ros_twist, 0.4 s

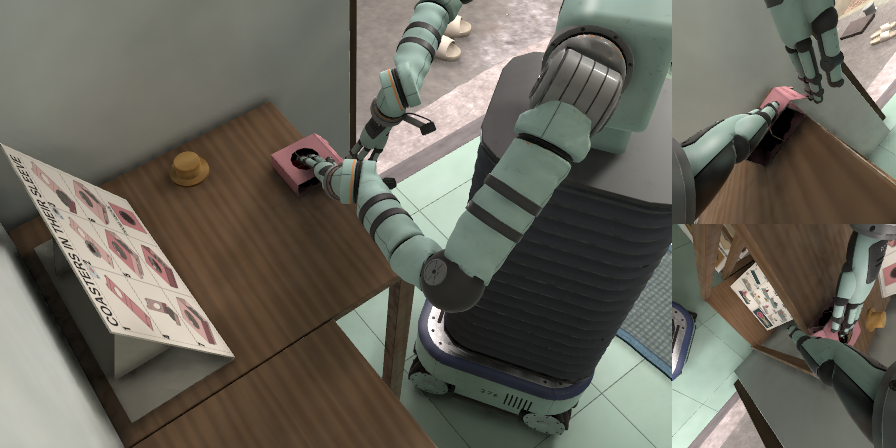R 359 71 830, -8 -58 -81, 64 59 -49, 24, tips 47 87 63, 22 120 82, 3 126 90. L 431 216 800, 17 -2 -99, -78 60 -14, 24, tips 46 -88 62, 22 -120 81, 4 -128 86. Base. Camera 63 1025 1906, 23 -55 -80, -93 -37 -2

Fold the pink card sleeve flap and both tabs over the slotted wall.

right_twist: {linear: {x: 0.000, y: -0.004, z: -0.069}, angular: {x: 0.89, y: -0.61, z: -0.01}}
right_gripper: {position: 0.024}
right_thumb: {thumb_x: 0.000, thumb_y: 0.000, thumb_z: 0.000}
right_index: {index_x: 0.000, index_y: -0.003, index_z: 0.001}
right_middle: {middle_x: 0.001, middle_y: 0.002, middle_z: -0.004}
left_twist: {linear: {x: 0.000, y: -0.001, z: 0.000}, angular: {x: 0.00, y: 0.00, z: 0.00}}
left_gripper: {position: 0.027}
left_thumb: {thumb_x: 0.000, thumb_y: 0.000, thumb_z: 0.000}
left_index: {index_x: 0.000, index_y: 0.000, index_z: 0.000}
left_middle: {middle_x: 0.000, middle_y: 0.000, middle_z: 0.000}
cmd_vel: {linear: {x: 0.000, y: 0.000}, angular: {z: 0.000}}
